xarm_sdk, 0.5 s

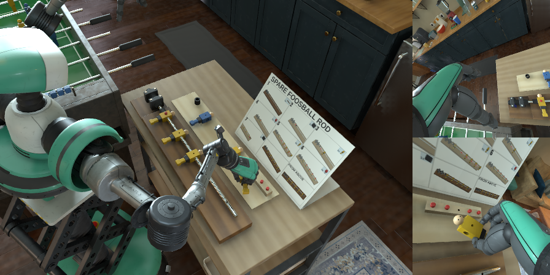R 405 -497 876, 0 0 -100, 65 -76 0, 15, tips 15 26 124, 15 67 125, 7 45 63, -10 42 56, -22 42 51. L 509 65 1270, 0 0 -100, -100 0 0, 96, tips 15 12 123, 21 -106 124, 4 -106 125, -13 -107 122, -28 -104 102. Base. Camera -204 -790 1890, 51 39 -77, 60 -80 0
right.set_servo_cartesian([405.0, -497.2, 875.8, 179.8, 0.0, 40.4])
right.set_gripper_position(131)
right.move_thumb(15.0, 26.0, 124.0)
right.move_index(14.7, 67.0, 124.9)
right.move_middle(6.6, 44.6, 62.8)
right.move_ring(-10.0, 41.8, 56.5)
right.move_little(-21.8, 41.7, 51.0)
left.set_servo_cartesian([509.1, 64.8, 1269.6, -179.8, -0.1, -89.9])
left.set_gripper_position(850)
left.move_thumb(15.1, 12.0, 123.1)
left.move_index(21.1, -105.7, 124.2)
left.move_middle(4.0, -106.2, 125.3)
left.move_ring(-12.5, -106.9, 121.5)
left.move_little(-28.1, -104.4, 102.2)
base.move(0.0, 0.0, 0.0)

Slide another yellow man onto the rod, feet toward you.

right.set_servo_cartesian([306.3, -544.0, 872.4, 179.9, 0.3, -1.9])
right.set_gripper_position(1)
right.move_thumb(17.0, 47.0, 117.3)
right.move_index(18.1, 46.5, 118.1)
right.move_middle(6.7, 44.8, 62.7)
right.move_ring(-10.0, 42.8, 55.4)
right.move_little(-21.4, 41.8, 50.7)
left.set_servo_cartesian([509.1, 64.6, 1269.5, -179.7, -0.1, -89.9])
